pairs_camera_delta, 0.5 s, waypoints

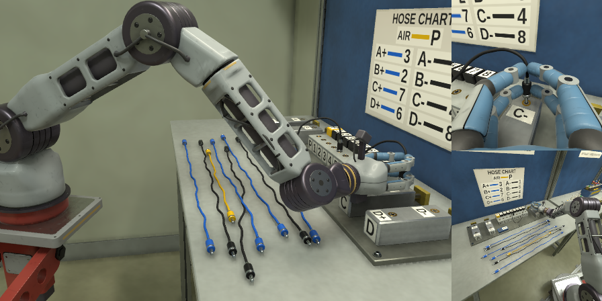R 362 33 836, 87 -13 48, 50 22 -84, 0, tips 18 -7 147, 18 8 147, -18 12 147, -18 -13 146. Base. Camera 402, 0 -95 -32

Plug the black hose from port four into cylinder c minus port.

position x=+0 y=+7 z=+2 rotation rx=+0.0 ry=+0.0 rz=+0.0 thumb thumb_x=+0 thumb_y=+14 thumb_z=-7 index index_x=+0 index_y=-20 index_z=-10 middle middle_x=+0 middle_y=-17 middle_z=-8 ring ring_x=+0 ring_y=+16 ring_z=-7 | base forward=+0 left=+0 turn_left=+0.0
